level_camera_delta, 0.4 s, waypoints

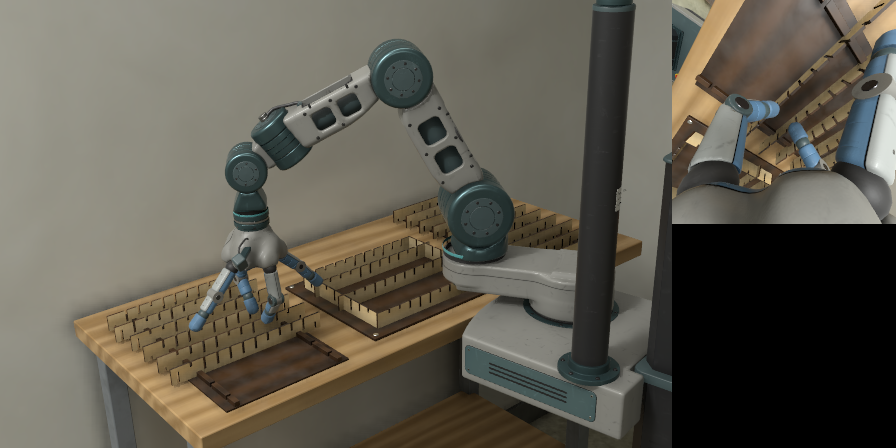R -164 703 1372, 0 100 0, -60 0 80, 25, tips 0 -22 157, 124 0 138, 0 22 158, -124 0 138. Base. Camera 776, -2 37 93, 100 4 0

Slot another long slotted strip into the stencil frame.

R480512474499500501499t500500500i500500500m500500500r501500501 B500500500
